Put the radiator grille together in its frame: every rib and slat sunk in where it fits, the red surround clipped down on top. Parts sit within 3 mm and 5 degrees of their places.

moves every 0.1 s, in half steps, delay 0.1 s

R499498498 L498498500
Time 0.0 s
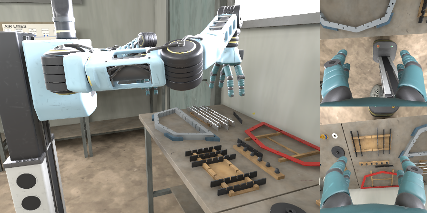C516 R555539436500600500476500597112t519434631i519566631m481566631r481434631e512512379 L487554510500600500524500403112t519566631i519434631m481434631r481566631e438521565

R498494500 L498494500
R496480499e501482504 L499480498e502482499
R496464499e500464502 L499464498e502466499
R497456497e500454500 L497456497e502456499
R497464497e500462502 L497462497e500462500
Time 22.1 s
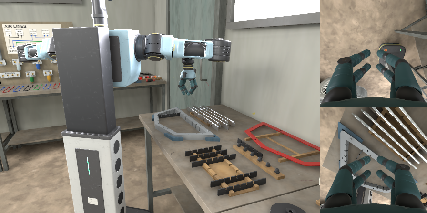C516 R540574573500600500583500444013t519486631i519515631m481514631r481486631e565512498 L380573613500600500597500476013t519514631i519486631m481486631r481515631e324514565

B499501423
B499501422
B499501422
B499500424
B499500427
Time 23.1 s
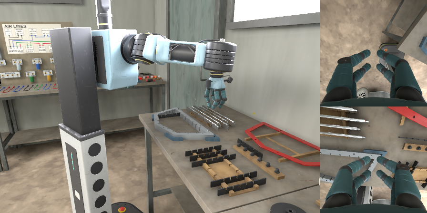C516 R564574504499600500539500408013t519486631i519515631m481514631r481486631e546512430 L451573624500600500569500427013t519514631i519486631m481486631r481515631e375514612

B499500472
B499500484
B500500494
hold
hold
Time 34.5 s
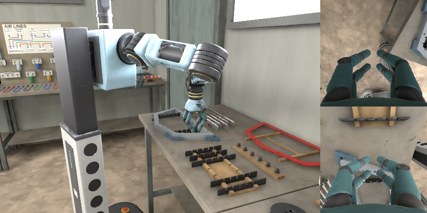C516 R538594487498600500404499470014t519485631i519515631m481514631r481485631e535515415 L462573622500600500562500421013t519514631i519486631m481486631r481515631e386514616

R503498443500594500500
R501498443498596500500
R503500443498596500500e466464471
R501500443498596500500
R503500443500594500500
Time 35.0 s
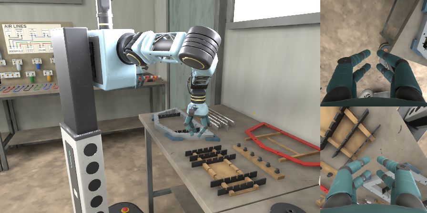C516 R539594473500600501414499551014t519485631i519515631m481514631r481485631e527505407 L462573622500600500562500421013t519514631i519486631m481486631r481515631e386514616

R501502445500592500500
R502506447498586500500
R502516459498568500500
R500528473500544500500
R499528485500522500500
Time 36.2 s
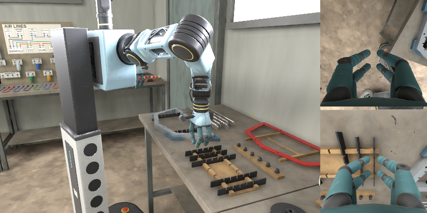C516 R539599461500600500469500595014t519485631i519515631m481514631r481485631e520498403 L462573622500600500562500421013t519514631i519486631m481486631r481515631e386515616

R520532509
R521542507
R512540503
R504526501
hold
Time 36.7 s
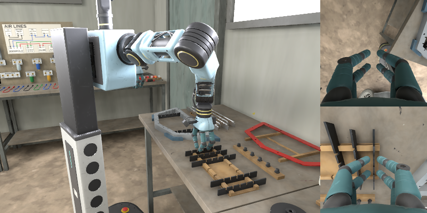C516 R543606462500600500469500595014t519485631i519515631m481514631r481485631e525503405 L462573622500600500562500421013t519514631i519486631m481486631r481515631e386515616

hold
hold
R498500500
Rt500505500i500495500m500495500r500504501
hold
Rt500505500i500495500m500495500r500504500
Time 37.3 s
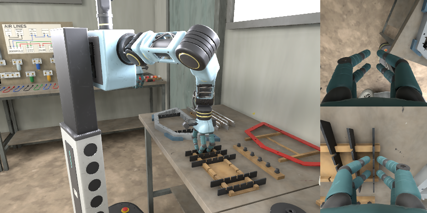C516 R543607462500600500469500595012t519486631i519514631m481513631r481486631e525504405 L462573622500600500562500421013t519514631i519486631m481486631r481515631e386515616

Rt500505500i500495500m500495500r500506500
Rt500505500i500495500m500495500r500506500
Rt500501500i500497500m500499500r500505500
Rt500505497i500492496m500492496r500507496
Rt500513493i500480489m500480489r500519489
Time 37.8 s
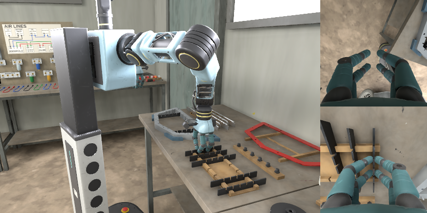C516 R543607462500600500469500595001t519492632i519509632m481509632r481491632e525504405 L462573622500600500562500421013t519514631i519486631m481486631r481515631e386515616

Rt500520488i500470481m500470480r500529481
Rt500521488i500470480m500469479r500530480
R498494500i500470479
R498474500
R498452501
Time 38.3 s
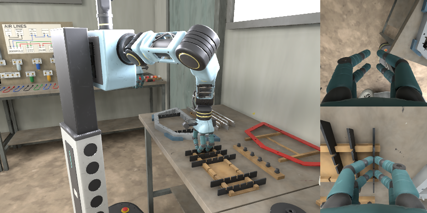C516 R543607462500600500469500595000t519494630i519507631m481507631r481493631e525504405 L462573622500600500562500421013t519514631i519486631m481486631r481515631e386515616

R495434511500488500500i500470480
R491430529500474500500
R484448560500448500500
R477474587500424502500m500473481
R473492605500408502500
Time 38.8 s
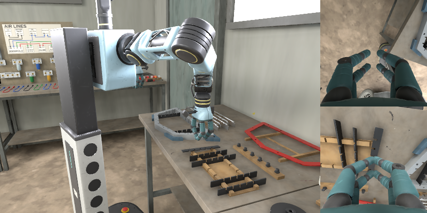C516 R541595467500600500455500589000t519496629i519505630m481504629r481495630e523501404 L462573622500600500562500421013t519514631i519486631m481486631r481515631e386515616

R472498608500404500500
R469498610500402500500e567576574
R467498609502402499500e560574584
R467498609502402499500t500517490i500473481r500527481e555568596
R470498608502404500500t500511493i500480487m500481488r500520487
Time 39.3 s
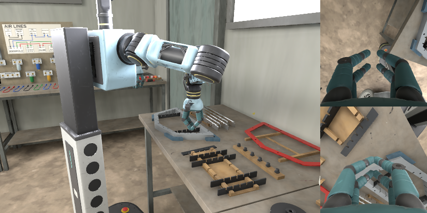C516 R535594492499600499406500534000t519496629i519505630m481504629r481495630e538518419 L462573622500600500562500421013t519514631i519486631m481486631r481515631e386514616

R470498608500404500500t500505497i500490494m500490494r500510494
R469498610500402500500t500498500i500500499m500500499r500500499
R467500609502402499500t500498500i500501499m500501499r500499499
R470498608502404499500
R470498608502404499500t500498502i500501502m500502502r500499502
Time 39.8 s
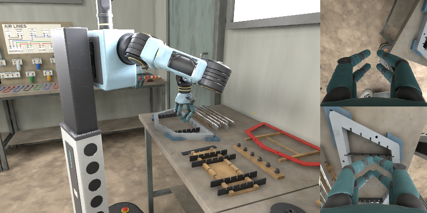C516 R528594517499600499409499458000t519493629i519507630m481506629r481492630e546531444 L462573622500600500562500421013t519514631i519486631m481486631r481515631e386514616

R470498608502404500500i500502502m500502502r500498502
R470498608502402500500t500500501i500500501r500500501e499496617
R470498608502402499500t500503500i500498500m500498500r500503500
R470498608502402499500t500506497i500490495m500490495r500511495
R470500606502406500500t500514492i500478487m500478487r500522487
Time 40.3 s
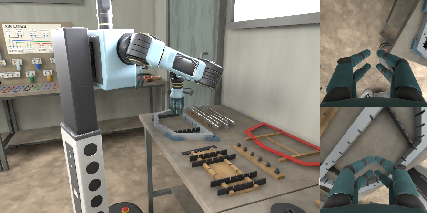C516 R522594540500600498458499409001t519491631i519508631m481508631r481491631e547533472 L462573622500600500562500421013t519514631i519486631m481486631r481515631e385514616

R475506597502412500500t500519487i500471479m500471479r500529479
R478514583504424501500t500513492i500480487m500480487r500521487
R487526554504448499500t500505497i500489494m500489494r500511494
R493532527504474499500t500499500i500500499m500499499r500501499
R499526506t500498501i500501500m500501500r500499500
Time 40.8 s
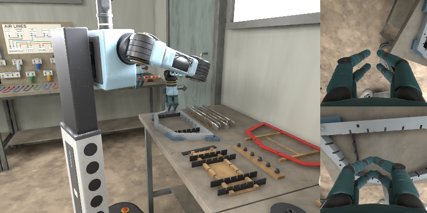C516 R516595563500600498526498403000t519495629i519505629m481505629r481495629e540531493 L462573622500600500562500421013t519514631i519486631m481486631r481515631e385514616

hold
R501504496502500500500r500501499
Rt500508496i500488494m500488493r500512493
Rt500515491i500478486m500477485r500523485
R499496496500502500500t500515491i500477485m500477485r500523485
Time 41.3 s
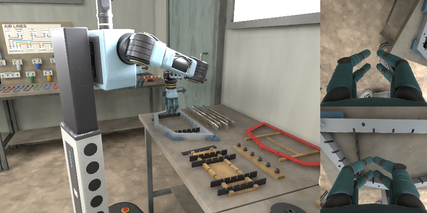C516 R516599565501600499533499405000t519493630i519506629m481506629r481494629e539533493 L462573622500600500562500421013t519514631i519486631m481486631r481515631e385514616

R502488484500512500500t500508496i500487492m500486492r500514492
R507478469500528500500t500501499i500496498m500496498r500504498
R516482440500552500500t500497501i500503501m500502501r500498501
R520490416500574500500t500497501m500502501r500498501
R524498401500588500500
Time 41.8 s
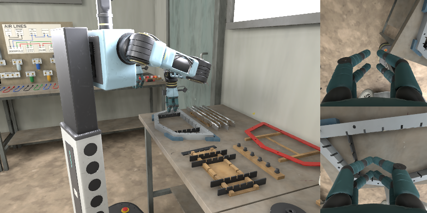C516 R516597562501600500522500402000t519493629i519505628m481506628r481494629e542532488 L462573622500600500562500421013t519514631i519486631m481486631r481515631e385514616

R525500395500594500500t500504499i500495498m500495498r500505498
R526502393500596502500t500513494i500482490m500483490r500517490
R525500395500596502500t500519489i500473482m500473481r500527481
R525500395498596501500t500515492i500478486m500478486r500522486
R525500395498596501500t500508496i500488493m500488493r500512493
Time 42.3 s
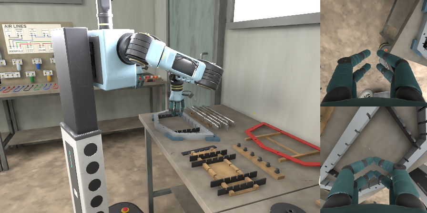C516 R523596537500600501447501415000t519494628i519504628m481505628r481495628e547534465 L462573622500600500562500421013t519514631i519486631m481486631r481515631e385514616

R526502393498596501500t500501500i500497499m500497499r500503499
R526502393498596501500t500497501i500503501m500503501r500497501
R525502395498596501500t500497501i500503501m500503501r500497501
R525502395498594500500
R525500395498594500500t500507497i500489495m500489495r500511495
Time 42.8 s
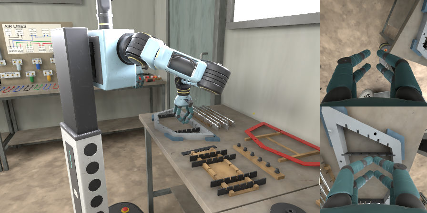C516 R528596516500600501405500467000t519492629i519506629m481507629r481493629e545531440 L462573622500600500562500421013t519514631i519486631m481486631r481515631e385514616

R525500395500594500500t500516492i500477486m500477486r500523486
R525500397500594502500t500518489i500474482m500474482r500526482
R525500397500594502500t500511494i500483490m500483490r500517489
R525500397498594501500t500504498i500493496m500492496r500508496
R525500397498594500500t500498501i500503501m500502501r500498501
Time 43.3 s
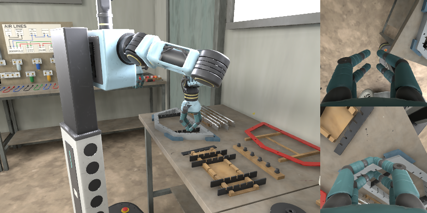C516 R535597490500600501412500548000t519494628i519504628m481505627r481495628e536518417 L462573622500600500562500421013t519514631i519486631m481486631r481515631e385514616

R523506405498588500500t500497501i500504501m500503501r500497501
R518514416500576500500t500498501i500503501m500503501
R512526441500552500500t500502499i500496498m500496498r500504498
R507532469500528500500t500511495i500483491m500483491r500517491
R503526488t500519489i500473482m500473482r500527482
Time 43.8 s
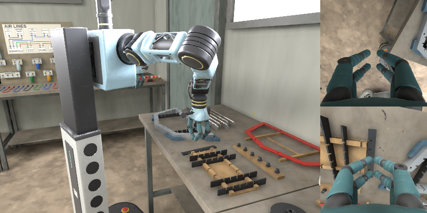C516 R540599470500600501458500591000t519491629i519507628m481508628r481492629e526504406 L462573622500600500562500421013t519514631i519486631m481486631r481515631e386514616

Rt500515492i500479486m500478486r500522486
R498502500t500508496i500488493m500488493r500513493
Rt500501500i500498499m500497499r500503499
Rt500497502i500504502m500503502r500497502
R500502500m500503501r500497501
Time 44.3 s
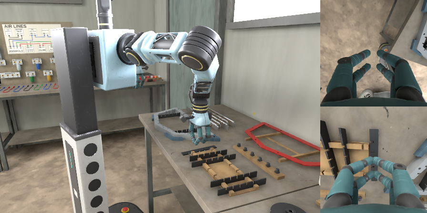C516 R540602469500600500462500593000t519493628i519504627m481506628r481494628e527505407 L462573622500600500562500421013t519514631i519486631m481486631r481515631e386514616

R505514503
R511526507t500507496i500489494m500489494r500511494
R511528507t500516491i500478486m500477486r500523486
R507526504t500518490i500475483m500474483r500526483
R502522500t500511494i500484490m500483490r500517490
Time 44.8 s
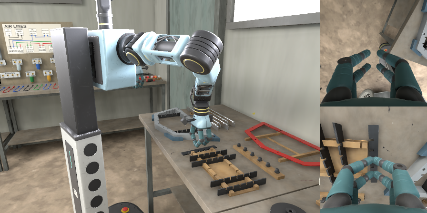C516 R542606470500600500462500593000t519493628i519504627m481505627r481494628e529508408 L462573622500600500562500421013t519514631i519486631m481486631r481515631e386514616

R500518500t500504498i500493496m500493496r500508496
R498510500t500497501i500503501m500502501r500498501
R498504500t500497502i500504502m500503502r500497502
R491500502r500498501
R483500502t500503499i500496499m500496498r500504498
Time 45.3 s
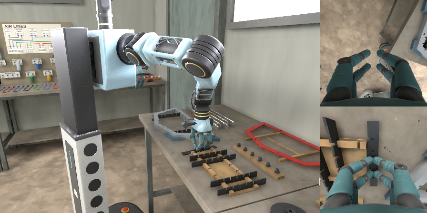C516 R542610470500600500462500593000t519491629i519506628m481507628r481492629e530510409 L462573622500600500562500421013t519514631i519486631m481486631r481515631e386514616

R478500505t500512494i500483491m500483490r500517490
R476500505t500519489i500473482m500474482r500526482
R476500505t500515492i500478486m500479486r500521486
R476500505t500508496i500487493m500488493r500512493
R476500505t500501500i500497499m500498499r500502499
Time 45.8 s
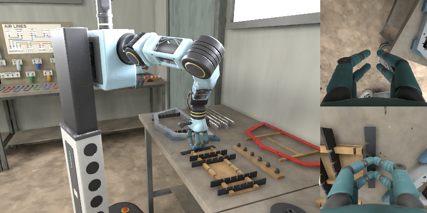C516 R538610471500600500462500593000t519494628i519504627m481505627r481495627e530511409 L462573622500600500562500421013t519514631i519486631m481486631r481515631e386514616

R478500505t500497502i500503502m500504502r500496502
R485500503i500503501
R492498500
R496486499t500506497i500490494m500489495r500511495
R499470498t500515492i500478486m500477486r500523486
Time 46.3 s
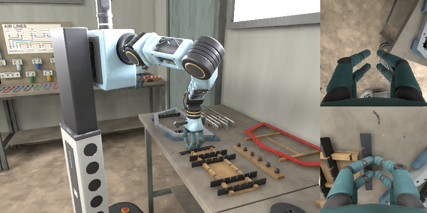C516 R534610472500600500462500593000t519492630i519507629m481509629r481491629e530511409 L462573622500600500562500421013t519514631i519486631m481486631r481515631e386514616

R500458500t500517490i500475483m500474483r500526483
R498452500t500511494i500484490m500483490r500517490
R498456500t500504498i500493497m500493496r500508496
R500466500t500497501i500503501m500502501r500498501
R498480500t500496502i500504502m500503502r500497502
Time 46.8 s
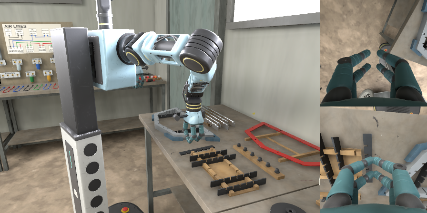C516 R534601472500600500462500593000t519493628i519504627m481505628r481495628e528506407 L462573622500600500562500421013t519514631i519486631m481486631r481515631e386514616

Rr500497501
Rt500503499i500496499m500496498r500504498
Rt500513494i500483491m500483490r500517490
Rt500520489i500473482m500473482r500527482
R500502498t500514492i500479487m500479487r500521487
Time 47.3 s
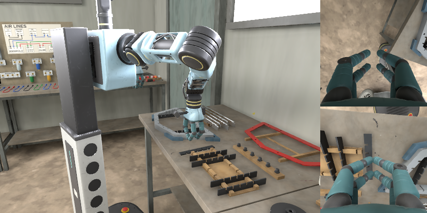C516 R534599472500600500462500593000t519493629i519505628m481506628r481494628e527505407 L462573622500600500562500421013t519514631i519486631m481486631r481515631e386514616

R509514496t500507496i500489494m500489494r500512494
R520528493t500501500i500498499m500498499r500502499
R527538490t500497502i500504502m500503502r500497502
R529542491m500503501
R520538493i500502501r500498501
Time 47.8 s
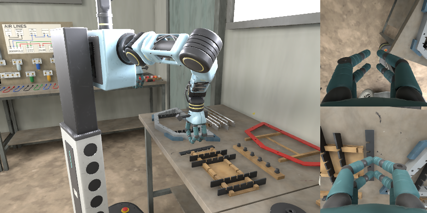C516 R537602472500600500462500593000t519492629i519505628m481506628r481494628e528507408 L462573622500600500562500421013t519514631i519486631m481486631r481515631e386514616

R512530495498500500500t500507496i500490495m500490495r500510495
R503522497t500516491i500478487m500478487r500522487
R500518498t500518489i500474482m500474483r500526482
R498512500t500512494i500482489m500482489r500518489
Rt500505498i500492496m500491496r500509496
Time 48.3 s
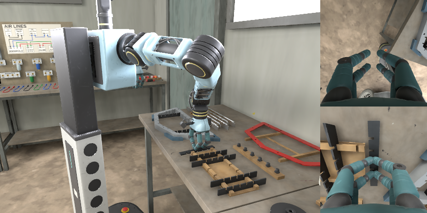C516 R540610471500600499462500593000t519494628i519504628m481505627r481495628e530511409 L462573622500600500562500421013t519514631i519486631m481486631r481515631e386514616

Rt500510496i500484491m500483491r500516491
Rt500517491i500475483m500475483r500525483
Rm500474483r500526483
Rt500518491i500475484
R491504502m500474484
R485504505i500474484r500526484
R478504507502500500500t500518491i500474483m500473483r500527483
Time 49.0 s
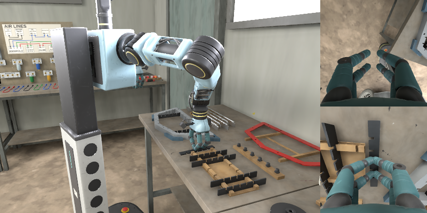C516 R540610471500600499462501593000t518494628i519504628m481505628r481495628e530511410 L462573622500600500562500421013t519514631i519486631m481486631r481515631e386514616

R474504506
R474506506i500473483
R474506504r500528482
R481506504t500519490m500472482
R487504501i500473482
